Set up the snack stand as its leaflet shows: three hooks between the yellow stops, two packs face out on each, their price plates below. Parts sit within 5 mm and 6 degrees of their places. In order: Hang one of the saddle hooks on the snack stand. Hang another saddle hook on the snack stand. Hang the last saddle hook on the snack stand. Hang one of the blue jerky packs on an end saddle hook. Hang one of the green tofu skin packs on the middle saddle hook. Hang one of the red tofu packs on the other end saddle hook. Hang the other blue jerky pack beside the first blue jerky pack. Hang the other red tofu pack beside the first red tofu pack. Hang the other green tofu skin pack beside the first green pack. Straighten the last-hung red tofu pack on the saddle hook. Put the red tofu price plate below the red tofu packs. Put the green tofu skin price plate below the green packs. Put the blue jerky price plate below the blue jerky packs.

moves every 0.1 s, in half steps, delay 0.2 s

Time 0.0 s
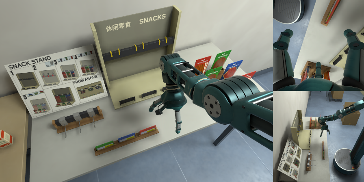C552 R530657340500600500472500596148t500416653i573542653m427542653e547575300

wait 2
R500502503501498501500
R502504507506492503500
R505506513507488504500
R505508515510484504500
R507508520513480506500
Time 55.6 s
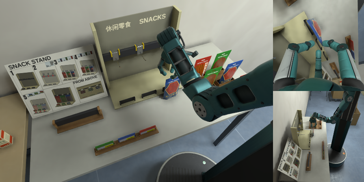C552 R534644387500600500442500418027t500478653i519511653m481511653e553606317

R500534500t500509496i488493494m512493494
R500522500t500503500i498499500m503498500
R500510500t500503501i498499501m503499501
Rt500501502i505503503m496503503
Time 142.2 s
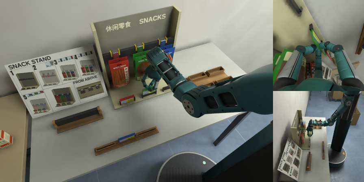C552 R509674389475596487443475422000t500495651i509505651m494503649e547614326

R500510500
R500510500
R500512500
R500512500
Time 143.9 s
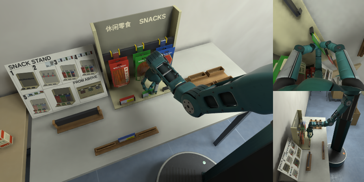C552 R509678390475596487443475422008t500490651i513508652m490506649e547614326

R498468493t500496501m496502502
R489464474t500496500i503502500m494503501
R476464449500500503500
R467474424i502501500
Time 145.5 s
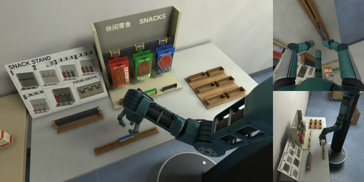C552 R483670327468594488443471423027t500478652i519511652m481511652e551623296

R495502493
hold
hold
R500500500
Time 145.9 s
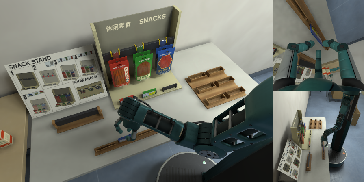C552 R481671324468594488443471423027t500478652i519511652m481511652e551623296

hold
R500502500t500502500i498499500m502499500
R500516497499502499500t500504500i496498500m504498500
R500532497t500507500i494496500m506497500
R499536499500502500500t500508500i494496500m506496500
R500534497t500507497i490494495m509495495
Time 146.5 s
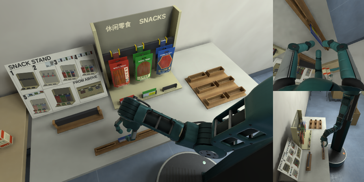C552 R481673323468594487442470424022t500481652i517510652m483510652e551623296

R500520497t500501500i499499500m501499500
R500508500t500501500i499499500m502499500
Rt500510496i488493493m512493494
Rt500521487i474485480m526485480
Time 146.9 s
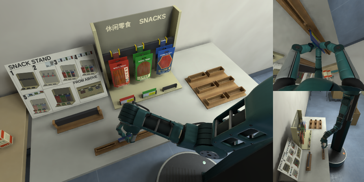C552 R481679323468594488442470424009t500487651i511506651m489506651e552623295

Rt500526482i468481471m531482472
Rt500522485m527484475
R500500500i469482473
Rt500520486
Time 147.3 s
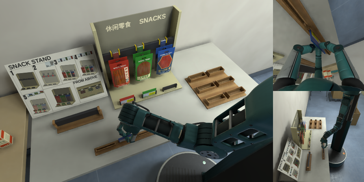C552 R481679323468594488442470424000t500494648i509505650m494503648e552623295

hold
R500498500
R500492500
R500478500
R500462500
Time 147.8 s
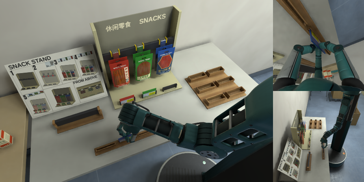C552 R481678323468594488442470424000t500494648i509505650m494503648e552623295

R500454500
R500456500
R500474500
hold
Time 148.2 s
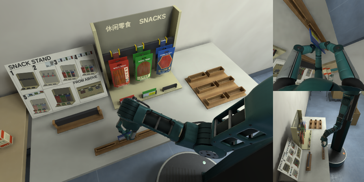C552 R481670323468594488442470424000t500494648i509505650m494503648e551623296

hold
R515494519
R532490542
R548490566
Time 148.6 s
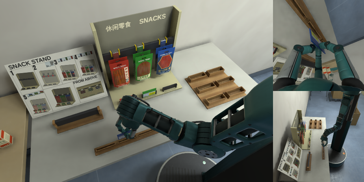C552 R482668325468594488442470424000t500494648i509505650m494503648e551623296

R558490582499500499500
R564494590
R564498593
R562502592500500500500
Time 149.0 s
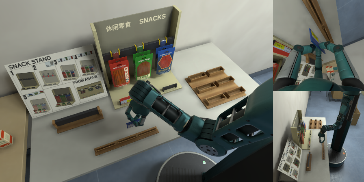C552 R494666341468594486442470424000t500494648i509505650m494503648e555623299

R561504593
R564506593
R567506593500502500500
R566506590
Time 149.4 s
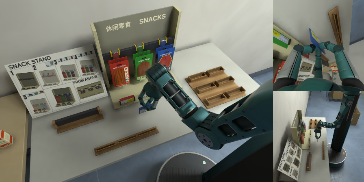C552 R508667361468594486442469425000t500494648i509505650m494503648e556623305

R566504590
R569504590
R568504592
R565502592
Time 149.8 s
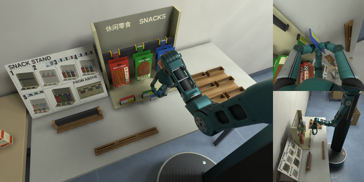C552 R523668380467593485442468425000t500494648i509505650m494503648e557620316

R561500588
R547502570501502501500
R532504548
R515504522
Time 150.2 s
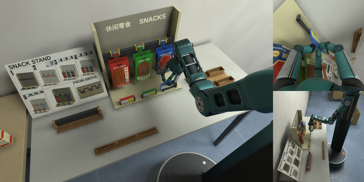C552 R536669398467593485442467425000t500494648i509505650m495503648e559615329

hold
hold
R500500500
hold
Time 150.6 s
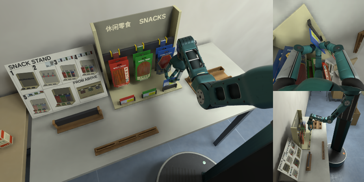C552 R538669401467593486442468426000t500494648i509505650m495503648e560613332

hold
R501498499
R504496496501500499500
R505498494
